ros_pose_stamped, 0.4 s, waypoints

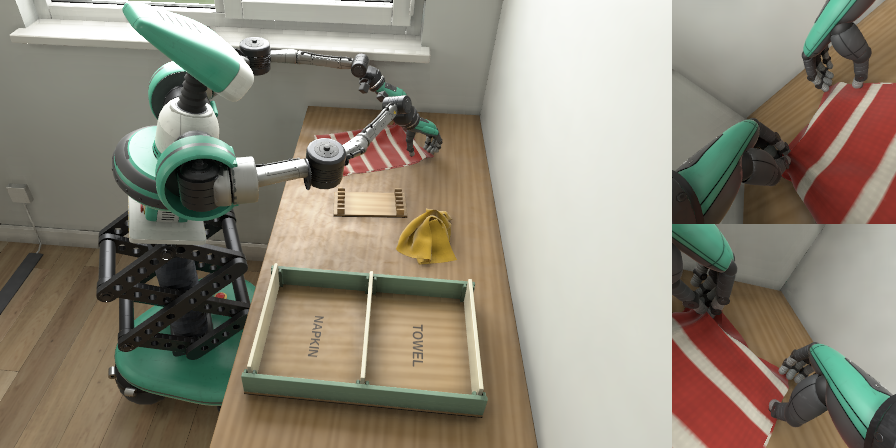R 752 43 30, 4 1 -100, 97 23 4, 40, tips 15 19 124, 21 75 125, 4 74 125, -12 75 122, -28 77 109. L 742 214 32, 11 -5 -99, -91 40 -12, 0, tips 16 -50 120, 21 -58 126, 5 -46 121, -13 -49 121, -27 -51 110. Base. Camera 96 -1254 975, 22 72 -66, 96 -28 0
right_pose: {position: {x: 0.7522, y: 0.0433, z: 0.0298}, orientation: {x: 0.620, y: 0.784, z: 0.017, w: 0.013}}
right_gripper: {position: 0.0403}
right_thumb: {thumb_x: 0.0150, thumb_y: 0.0194, thumb_z: 0.1242}
right_index: {index_x: 0.0210, index_y: 0.0749, index_z: 0.1254}
right_middle: {middle_x: 0.0040, middle_y: 0.0745, middle_z: 0.1250}
right_ring: {ring_x: -0.0123, ring_y: 0.0753, ring_z: 0.1218}
right_little: {little_x: -0.0278, little_y: 0.0773, little_z: 0.1091}
left_pose: {position: {x: 0.7423, y: 0.2138, z: 0.0321}, orientation: {x: -0.545, y: 0.836, z: -0.051, w: 0.033}}
left_gripper: {position: 0.0000}
left_thumb: {thumb_x: 0.0157, thumb_y: -0.0501, thumb_z: 0.1203}
left_index: {index_x: 0.0214, index_y: -0.0582, index_z: 0.1262}
left_middle: {middle_x: 0.0047, middle_y: -0.0460, middle_z: 0.1209}
left_ring: {ring_x: -0.0126, ring_y: -0.0489, ring_z: 0.1215}
left_little: {little_x: -0.0271, little_y: -0.0509, little_z: 0.1095}
base: {forward: 0.0000, left: 0.0000, turn_left: 0.000}

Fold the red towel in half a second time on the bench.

right_pose: {position: {x: 0.7523, y: 0.0448, z: 0.0115}, orientation: {x: 0.629, y: 0.777, z: 0.005, w: 0.006}}
right_gripper: {position: 0.0404}
right_thumb: {thumb_x: 0.0152, thumb_y: 0.0194, thumb_z: 0.1243}
right_index: {index_x: 0.0210, index_y: 0.0750, index_z: 0.1254}
right_middle: {middle_x: 0.0040, middle_y: 0.0744, middle_z: 0.1250}
right_ring: {ring_x: -0.0123, ring_y: 0.0756, ring_z: 0.1218}
right_little: {little_x: -0.0277, little_y: 0.0778, little_z: 0.1092}
left_pose: {position: {x: 0.7423, y: 0.2140, z: 0.0321}, orientation: {x: -0.545, y: 0.836, z: -0.051, w: 0.033}}
left_thumb: {thumb_x: 0.0204, thumb_y: -0.0775, thumb_z: 0.1022}
left_index: {index_x: 0.0194, index_y: -0.0320, index_z: 0.1140}
left_middle: {middle_x: 0.0048, middle_y: -0.0437, middle_z: 0.1196}
base: {forward: 0.0001, left: 0.0000, turn_left: 0.000}
